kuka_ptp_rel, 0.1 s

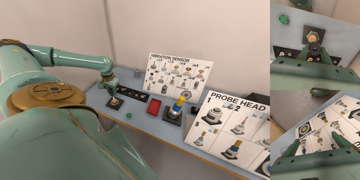R joints 121 33 -119 80 -96 97 -173, 547 -226 250, 0 0 -100, -5 100 0, 110. L joints 67 104 -81 126 108 -84 70, 275 473 108, 0 0 -100, -39 92 0, 40. Torso joints 367. Base. Head 48 45. Camera 110 61 546, 47 53 -71, 74 -67 0

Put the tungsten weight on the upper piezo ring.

L: PTP_REL {A1 -0.23, A2 0.29, A3 -0.08, A4 1.08, A5 -0.50, A6 0.27, A7 0.78}
L: GRIP(31.6)
